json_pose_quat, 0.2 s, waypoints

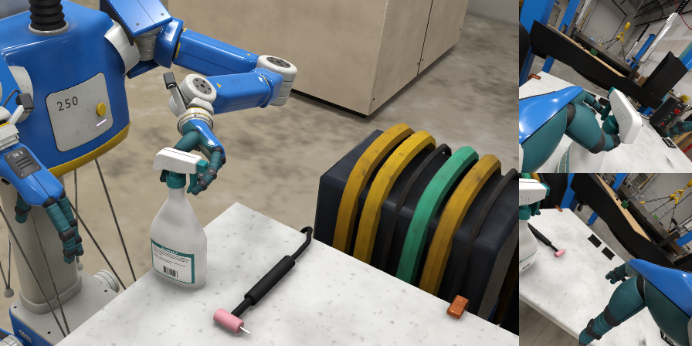R 491 -367 231, 0 0 -100, 100 0 0, 96, tips 15 -12 123, 21 106 124, 4 106 125. L 530 -131 213, 12 -96 -26, -99 -13 1, 26, tips 15 -21 124, 13 -81 125, 6 -44 63. Camera 1142 -780 849, -47 67 -57, 80 60 5
{"right": {"position": [0.491, -0.367, 0.231], "rotation": [0.002, -0.707, -0.707, 0.000], "gripper": 0.096, "thumb": [0.015, -0.012, 0.123], "index": [0.021, 0.106, 0.124], "middle": [0.004, 0.106, 0.125]}, "left": {"position": [0.530, -0.131, 0.213], "rotation": [0.404, 0.598, -0.521, 0.456], "gripper": 0.026, "thumb": [0.015, -0.021, 0.124], "index": [0.013, -0.081, 0.125], "middle": [0.006, -0.044, 0.063]}}

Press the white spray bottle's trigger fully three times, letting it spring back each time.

{"right": {"rotation": [0.001, -0.707, -0.707, 0.000]}, "left": {"position": [0.534, -0.129, 0.214], "rotation": [0.403, 0.596, -0.522, 0.458], "gripper": 0.029, "thumb": [0.016, -0.017, 0.124], "index": [0.014, -0.084, 0.125], "middle": [0.006, -0.043, 0.064]}}
